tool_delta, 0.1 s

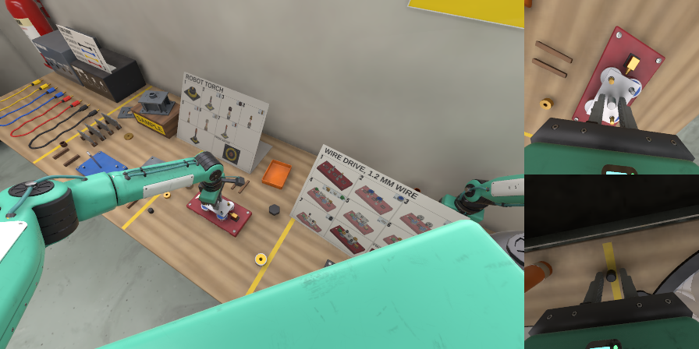R 654 798 382, 3 100 3, 85 -1 -53, 31. L -162 752 434, -2 100 0, -23 0 -97, 25. Base. Head -18 53. Camera 814, 0 80 60, 100 0 0

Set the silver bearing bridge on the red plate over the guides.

R500499502500500500500 L500500500500500500500 B500500500 E500500
